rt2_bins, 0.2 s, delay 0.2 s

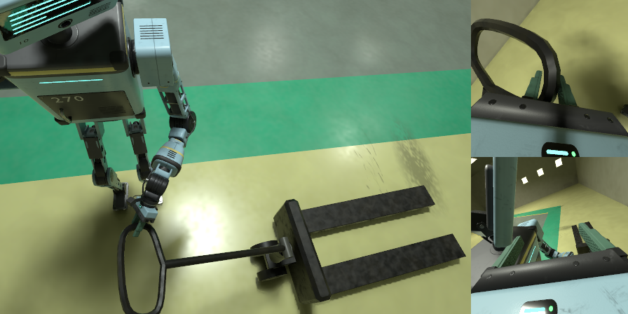R 320 -105 1398, -17 98 -7, 98 16 -14, 110. L 477 88 758, 60 -52 -61, -80 -39 -46, 31. Camera 824 270 1906, -46 21 -86, 20 97 13

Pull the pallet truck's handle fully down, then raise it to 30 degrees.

0 128 128 128 128 128 128 0 128 117 100 136 127 127 255
